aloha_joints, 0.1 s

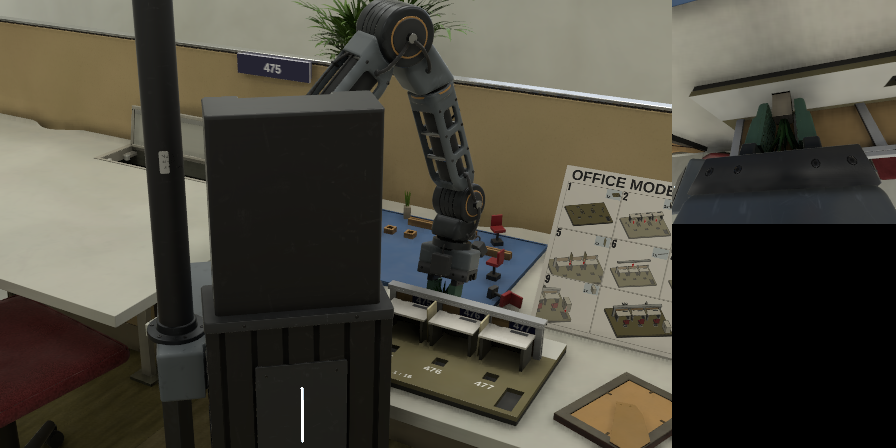R joints 73 35 127 -17 33 162, 118 -302 51, -22 18 -96, -64 -77 0, 27. Torso joints 489. Base. Camera -1267 136 812, 91 -16 -39, -17 -99 0
[1.281, 0.611, 2.209, -0.297, 0.579, 2.824, 0.28, 0.489, 0.000, 0.000, 0.000]

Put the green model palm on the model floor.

[1.281, 0.624, 2.206, -0.302, 0.570, 2.829, 0.00, 0.489, 0.000, 0.000, 0.000]
